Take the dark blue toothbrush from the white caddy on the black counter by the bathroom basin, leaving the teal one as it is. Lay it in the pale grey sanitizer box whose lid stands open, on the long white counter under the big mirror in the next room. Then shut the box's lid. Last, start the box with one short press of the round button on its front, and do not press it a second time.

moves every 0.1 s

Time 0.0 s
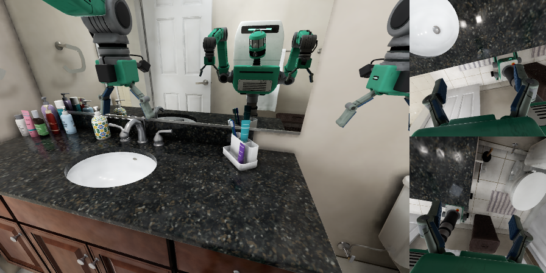C525 R599536340500600500596500472116e583473256 L452534356500600500596500472116e436460275

R500499498 L500498499
R500497498 L500496499
R500492499e501496504 L500491498e501495503
R500484499e501488504 L501485498e501487503
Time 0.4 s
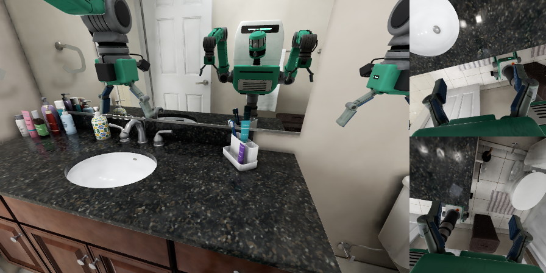C525 R599536339500600500596500472116e583474255 L452534356500600500596500472116e436461274

R500477499e501482504 L501478498e501480503
R500473498e501480503 L500473499e501479503
R500472498e501480503 L500471499e501479503
R500474498e501481503 L500474499e501480503
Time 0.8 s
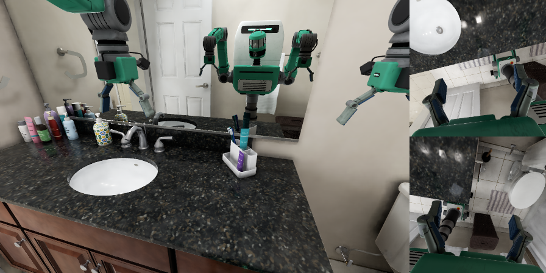C525 R599535339500600500596500472116e583474255 L452533356500600500596500472116e436461274

R501477499e501482504 L501476498e501480503
R501478499e501482504 L500477498e501480504
R500478499e501481504 L500477499e501480504
R500476498e500481503 L500476499e501480504
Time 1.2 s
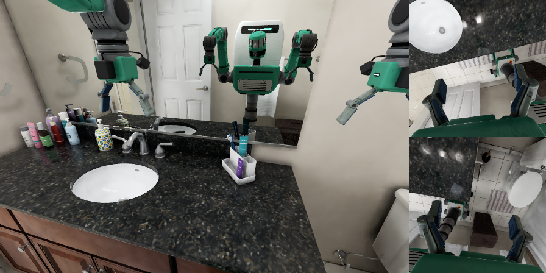C525 R599535340500600500596500472116e583474255 L452533356500600500596500472116e436461274

R500477498e500481503 L501477499e501480504
R500477498e501481504 L501477498e501480504
R500478498e501481504 L500478498e502480504
R501477499e501481504 L500477498e502480504
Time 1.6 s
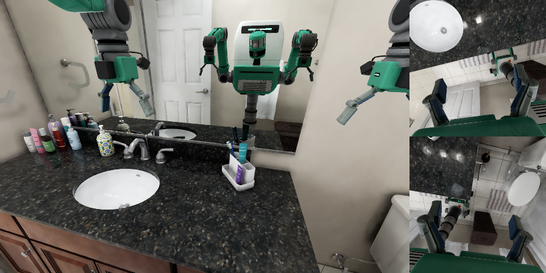C525 R599535339500600500596500472116e583474255 L452533356500600500596500472116e436461274

R501479499e501481504 L500479498e501480504
R500485498e501483504 L501484499e501482505
R500493498 L500492499
hold
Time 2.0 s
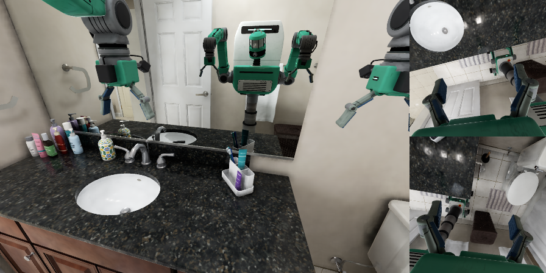C525 R599537339500600500596500472116e583473256 L452535356500600500596500472116e436460275

hold
hold
hold
B501500499
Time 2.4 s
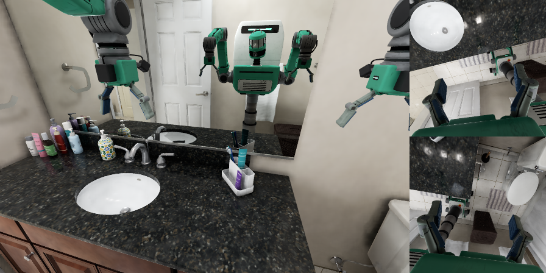C525 R599536339500600500596500472116e583473255 L452534356500600500596500472116e436460274

B508501490
B521501474
B533501458
B539501450
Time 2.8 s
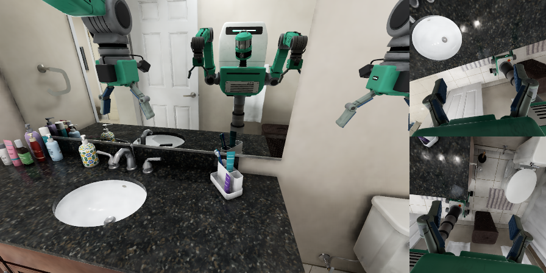C525 R599536340500600500596500472116e583474256 L453534357500600500596500472116e435460272

B537501454
B526501468
hold
hold
